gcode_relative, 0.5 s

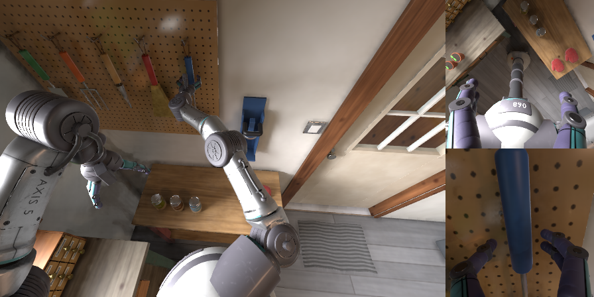R 586 -359 1525, 71 -70 0, -70 -71 0, 47, tips 0 -31 96, 8 28 97, -8 28 97. L 277 -1 1593, 0 0 -100, 0 -100 0, 83, tips 0 50 96, 8 -49 97, -8 -49 97. Camera 37 -48 1915, 45 -39 -80, -65 -76 0

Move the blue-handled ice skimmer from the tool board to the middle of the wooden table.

T1 G91 G1 X-0.2 Y0.0 Z0.3 A0.0 B0.0 C-0.3 S27.9
T1 M100 (thumb) 0.0 10.0 0.2
T1 M100 (index) 0.0 -10.5 0.4
T1 M100 (middle) 0.0 -10.5 0.4
